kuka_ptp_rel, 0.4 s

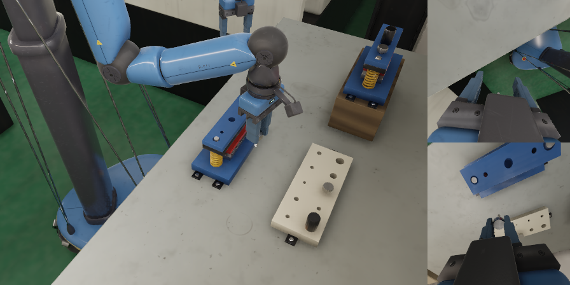R joints 20 0 112 0 -112 -152, 409 -333 167, 0 -1 -100, 74 68 0, 25. L joints -15 0 109 0 -109 -60, 418 126 147, 0 0 -100, -97 -25 0, 68. Torso joints 823. Base. Camera 249 -937 789, 7 68 -73, 100 -9 0

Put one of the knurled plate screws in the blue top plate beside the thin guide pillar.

R: PTP_REL {A1 -5.95, A2 -10.31, A3 11.40, A4 0.00, A5 -1.06, A6 -11.47}
R: GRIP(13.0)
L: PTP_REL {A1 -0.04, A2 0.10, A3 -0.15, A4 -0.01, A5 0.01, A6 0.03}
